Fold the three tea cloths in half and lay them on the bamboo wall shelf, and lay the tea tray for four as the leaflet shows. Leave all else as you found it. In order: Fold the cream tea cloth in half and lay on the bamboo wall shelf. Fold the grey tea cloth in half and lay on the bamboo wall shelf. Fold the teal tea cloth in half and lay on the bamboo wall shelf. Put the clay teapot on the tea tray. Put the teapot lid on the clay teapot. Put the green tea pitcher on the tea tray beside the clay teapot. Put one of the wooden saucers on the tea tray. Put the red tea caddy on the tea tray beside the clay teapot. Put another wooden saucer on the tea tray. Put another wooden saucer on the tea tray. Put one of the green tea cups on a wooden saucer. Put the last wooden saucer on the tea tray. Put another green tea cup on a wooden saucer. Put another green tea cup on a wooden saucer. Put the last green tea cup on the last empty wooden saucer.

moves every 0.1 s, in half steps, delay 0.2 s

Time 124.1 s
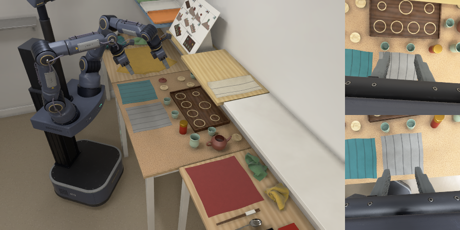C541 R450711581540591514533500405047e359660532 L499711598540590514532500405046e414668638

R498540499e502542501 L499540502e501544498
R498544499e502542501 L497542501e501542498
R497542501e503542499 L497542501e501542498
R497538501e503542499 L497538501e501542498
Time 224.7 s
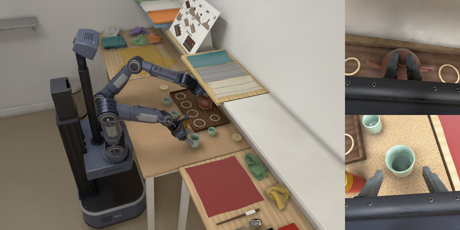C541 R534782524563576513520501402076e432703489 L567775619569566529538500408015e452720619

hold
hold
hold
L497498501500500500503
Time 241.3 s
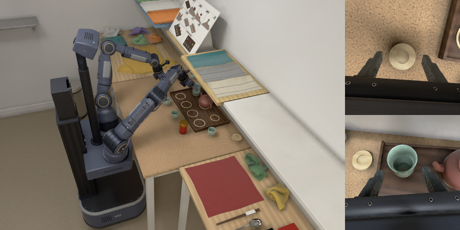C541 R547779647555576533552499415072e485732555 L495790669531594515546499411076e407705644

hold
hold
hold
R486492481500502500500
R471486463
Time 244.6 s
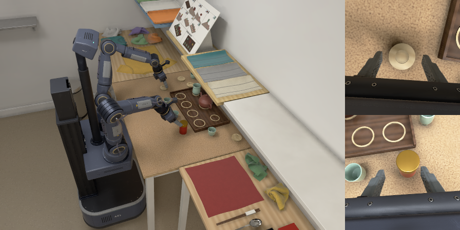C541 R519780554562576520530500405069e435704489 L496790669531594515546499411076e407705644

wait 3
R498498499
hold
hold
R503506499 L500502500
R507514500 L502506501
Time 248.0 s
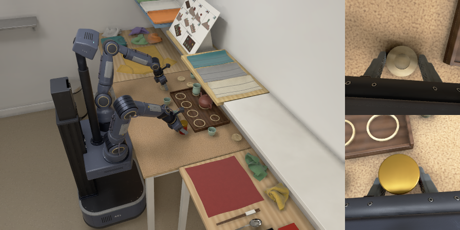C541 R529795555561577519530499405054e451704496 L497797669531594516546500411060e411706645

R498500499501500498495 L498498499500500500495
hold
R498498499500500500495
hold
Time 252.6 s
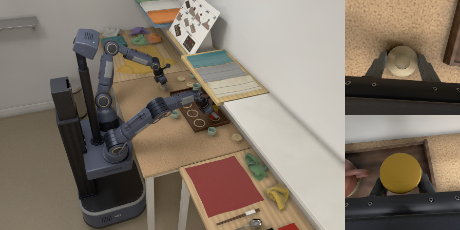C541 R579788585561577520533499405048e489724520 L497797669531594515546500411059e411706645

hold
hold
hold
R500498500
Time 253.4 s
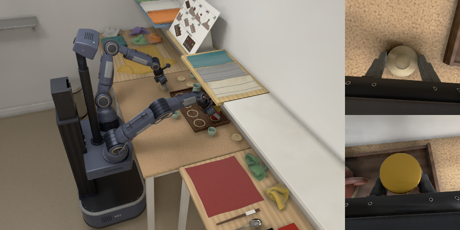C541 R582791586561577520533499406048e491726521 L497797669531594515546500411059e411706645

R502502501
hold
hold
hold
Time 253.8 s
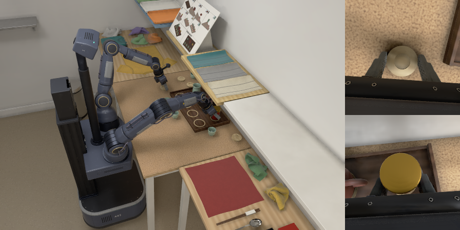C541 R582791586561577520533499405048e491727522 L497797669531594515546500411059e411706645

hold
R497500501
R496502500
R496504500
R498502499
R498500499
hold
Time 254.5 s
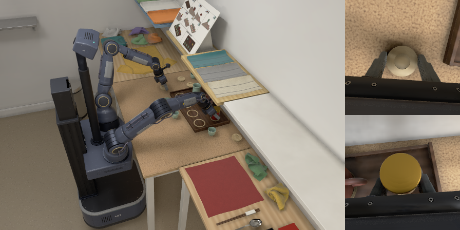C541 R582792586561577520533499406048e491727522 L497797669531594515546500411059e411706645

R498498499
hold
hold
R498498499500500500514
R498498499500500500506
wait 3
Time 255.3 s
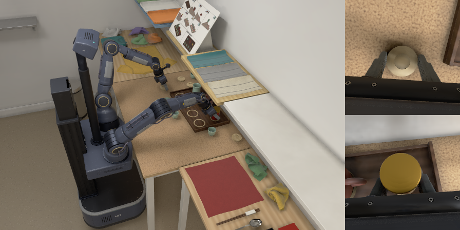C541 R582792586561577520533499405052e491727522 L497797669531594515546500411059e411706645

hold
R498498499500500500505
hold
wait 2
R498500499500500500506
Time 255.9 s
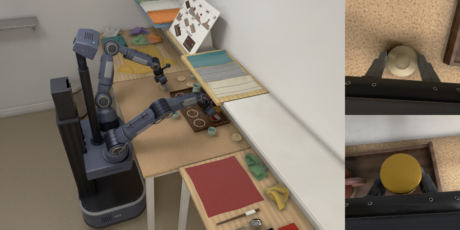C541 R582792586561577520533499405059e491727522 L497797669531594515546500411059e411706645

hold
hold
hold
hold
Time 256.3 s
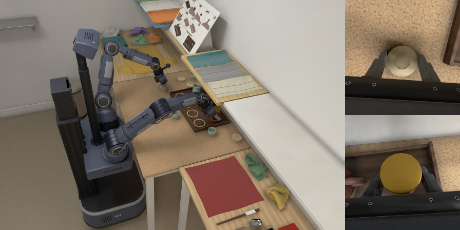C541 R582792586560577520533499406065e492727522 L497797669531594515546500411059e411706645

hold
R489484495 L498484499
R479470492 L498468499
R471460489 L498458499
R466458486 L501460498
R456454484e469472471 L514466490500502500500
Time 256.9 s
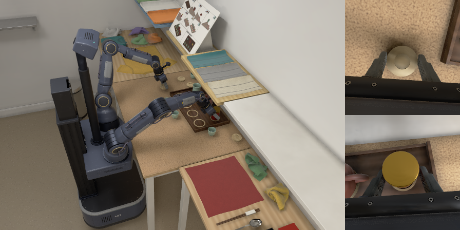C541 R578787585561577520533499405065e488723520 L497791670531594515546500411059e408706644

R447450483500500500505 L527474477500506500500
R450456482 L540482466500512500500
R460466484500500500503 L549486460500514500500
R480482480 L548492450500514500500
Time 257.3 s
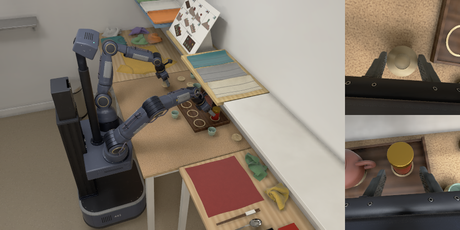C541 R568777581561577520533499406070e481716514 L503786665531594513541500409059e411706644

R500492469501502503500 L546496442501514498500
R516498453500506504500 L546498435499514497500
R525500435498508506500 L552498426498514499500
R527500427498508506500 L551498423500514500500
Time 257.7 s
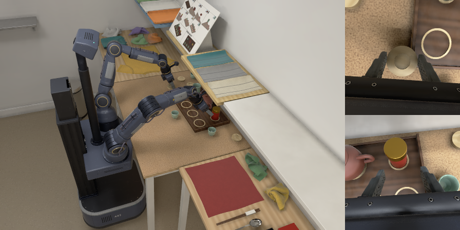C541 R568776575560578519531500405068e478715510 L513785654533594511532499405059e419707642

R529500421498510506503 L553496417500516500500
R527500427498508503500 L546498416501516498500e547514485
R527500434498508503500 L545500415501514498500
R530502446500506504500 L543498414498514499500
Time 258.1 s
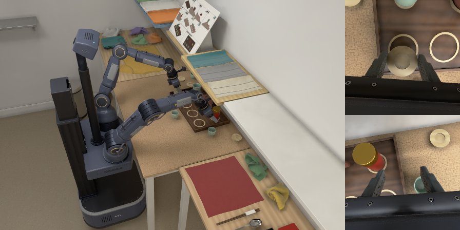C541 R574776560558580515525500403070e478716505 L524785637533594507522500402059e428710639

R531506456500504504500 L542498415498514499500
R536510461498504503500 L539498420500512500500
R543514466498506503503 L536496425500512500500
R548520469 L532496435501510498500
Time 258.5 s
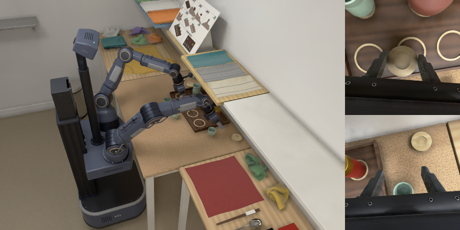C541 R583778549555582512521500402074e482719503 L534785618534594503511500401059e438713633

R553524472501504503500 L528500444501508498500
R556524476501504503500 L526504452500508500500
R557524482498504503500 L521508459498508499500
R555524485 L517510461498506499500
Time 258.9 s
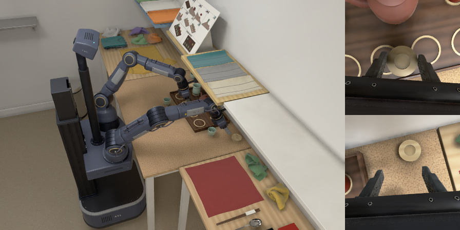C541 R593783544554584510518500402074e490727505 L540786607534594502506500400059e445716627

R548524488499502502503 L516514463500506500500
R539520491 L516516467500506500500
R530516498500502500500 L514518471
R515508502 L508514479
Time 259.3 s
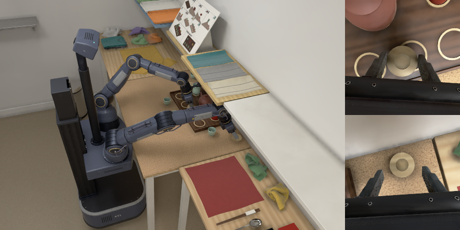C541 R604789541552585509517500401077e499737509 L545789599534594500501500400059e450720623

L505512484501502498500
L500506493
L497502498500502500500
hold
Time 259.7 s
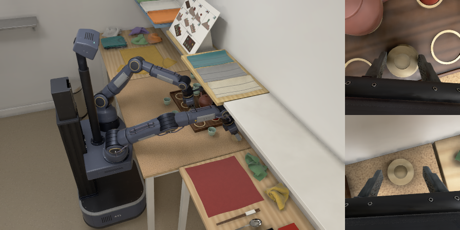C541 R606790541552585508516500401077e501739511 L546792596534594500499500400059e453721621

L499498502
hold
hold
hold
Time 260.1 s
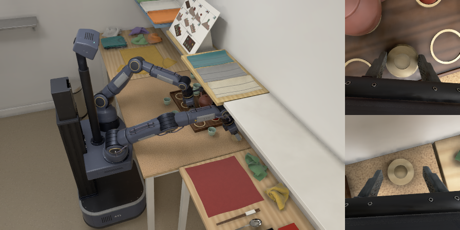C541 R606790541552585508516499401077e501739511 L546792596534594500499500400059e453721621

hold
R499496502 L498498503
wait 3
R499504502 L496498500
R501508503 L496500500
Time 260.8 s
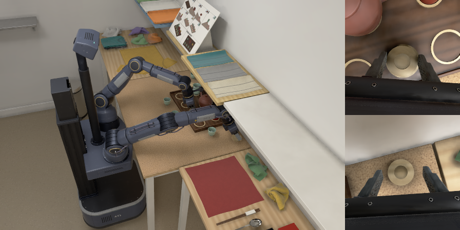C541 R606789541552585508516500401077e501739511 L546792596534594500499500400059e453721621

R503514502 L496502500
R504518500 L497504498
R504518500
R505516503 L496502500
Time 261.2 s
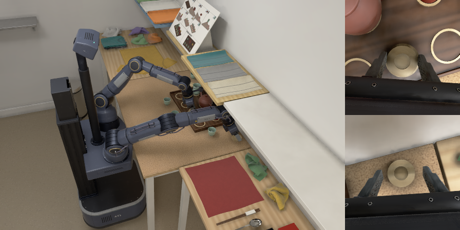C541 R607793542552585508516500401077e502741512 L546792595534594500499500400059e452721621

R502516504 L496502500
R501514503 L496502500
R500506500
hold
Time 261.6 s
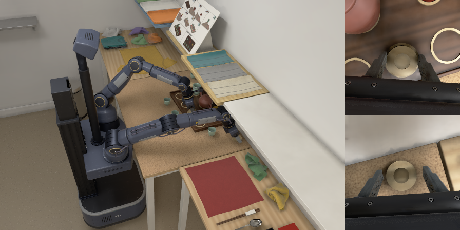C541 R608797542552585508516500401077e503743512 L545793595534594500499500400059e452721621

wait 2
R498496503500500500495 L499500502
L499502502
R497498505 L499504502
R497498505500500500495 L496504502
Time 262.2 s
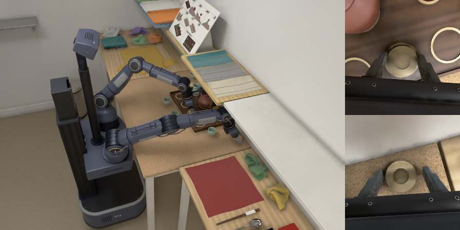C541 R609796542552585508516500401074e503744512 L545793595534594500499500400059e453721621

R498498503500500500495 L496504502
R499498502500500500495 L499502502
R497498501500500500495
hold
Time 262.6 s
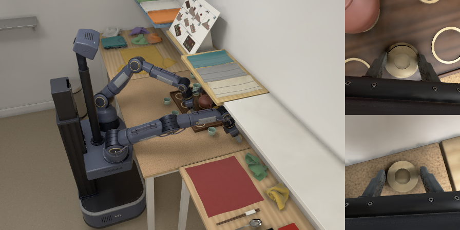C541 R609797543552585508516500401064e503744513 L545794595534594500499500400059e453721621

hold
R497498501500500500495
hold
R499498502500500500495
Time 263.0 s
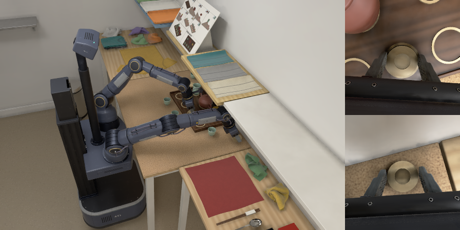C541 R608797543552585508516500401059e503744513 L545794595534594500499500400059e453722621

hold
hold
hold
hold
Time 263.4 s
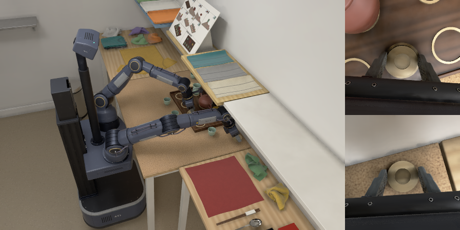C541 R609797543552585508516500401059e504744513 L545794595534594500499500400059e453722621

hold
hold
hold
L497502501500500500515
L497502501500500500507
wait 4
L499498502498500499506
hold
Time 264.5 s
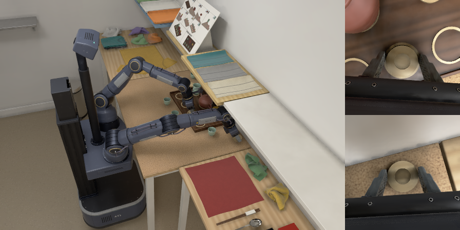C541 R609797543552585508516500401059e503744513 L545795595534594500499500400066e453722621

hold
hold
hold
hold
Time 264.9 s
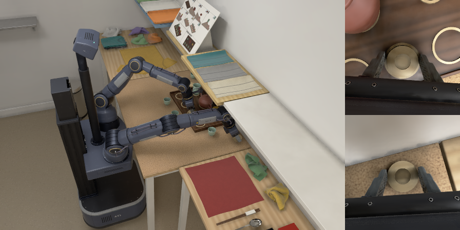C541 R609797543552585508516500401059e503744513 L545794596534594499499499400072e453722621

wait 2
R493484500 L496482500
R489466502 L493466500
R483452504500502500500e492484497 L491460499
R481450504500504500500e489482498 L493468500
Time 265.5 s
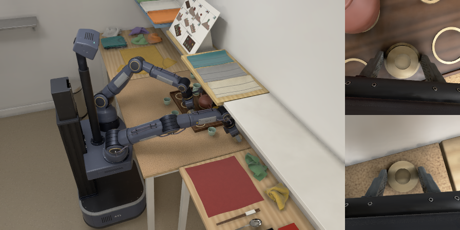C541 R608795543552585508516500401059e503742513 L545792595534594499499499400072e452721621

R476456504500506500500 L496480507
R474460507500506500500 L493492519501502498500
R466470512500506500500 L487496535
R459478516500510500500 L483496549499504497500
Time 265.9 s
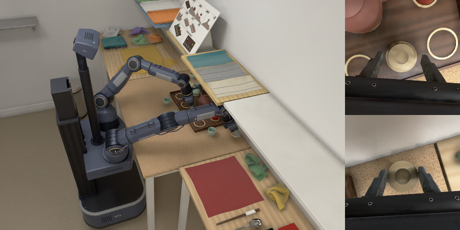C541 R604785544552585507513500401059e499737512 L544787596534594499499499400072e450719622

R446482525500514500500 L480496565499506497500
R434484534500516500500 L477498578500508496500
R430488536500518500500 L475498584500508496500
R430490536499520502500 L472498589500508496500
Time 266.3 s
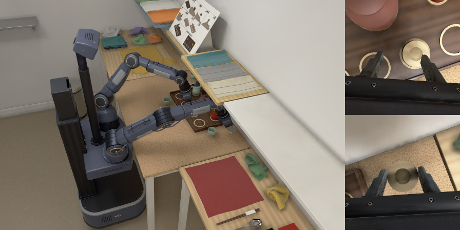C541 R595781548553585503505500400059e492727512 L541787607536593498495500400072e444716630

R436492537499518502500 L473498594499510494500
R439494537500518500500 L474496597499512494500
R442496535500518500500 L474496597500510496500
R446500532500518500500 L475498591500510496500
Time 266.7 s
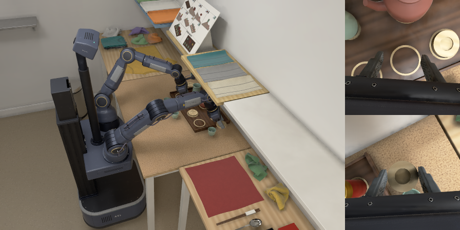C541 R580780556553585495490500400059e484719515 L535786629540592495487500401072e435714642

R448502533500518500500 L476498589499512497500
R450504534500518500500 L478498583499512497500
R450506534500516500500e492494521 L486500581499512497500
R449508532499516502500 L497502583500514500500
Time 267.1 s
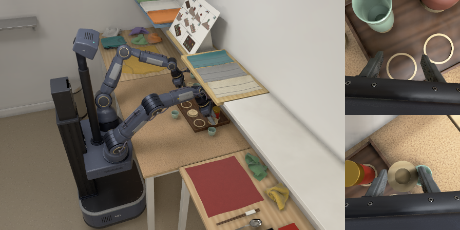C541 R570780562552585488478500402059e480716520 L530786645541591491480500402072e429715650

R455508526499516502500 L511502583500516500500
R460508526500516500500 L520500584499518497500
R467510519500512500500 L525500575499516497500
R474512512500510500500 L528502560501514498500
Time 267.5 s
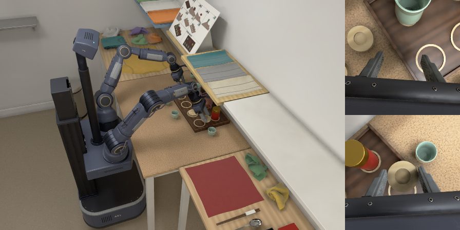C541 R560782569550585482467499406059e478715524 L531786663541590487469500405072e431721658

R481514504500508500500 L531504544501510498500
R485518502500508500500 L535506531500508500500
R489522502500506500500 L536508525500506500500
R490526501500506500500 L537510521501504498500
